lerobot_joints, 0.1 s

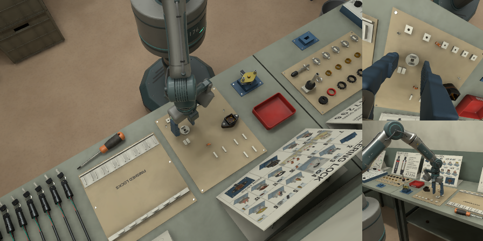R joints 42 45 92 5 46 -36, 481 -380 47, 1 8 -100, 16 98 8, 54. Torso joints 165. Camera 792 -682 964, -33 28 -90, 72 69 -5
{"j1.pos": 41.8, "j2.pos": 45.1, "j3.pos": 92.1, "j4.pos": 5.5, "j5.pos": 45.6, "j6.pos": -36.3, "grip.pos": 60, "t1.pos": 164.6}

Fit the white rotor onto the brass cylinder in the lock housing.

{"j1.pos": 41.8, "j2.pos": 45.5, "j3.pos": 92.2, "j4.pos": 5.4, "j5.pos": 45.1, "j6.pos": -36.5, "grip.pos": 60, "t1.pos": 164.6}
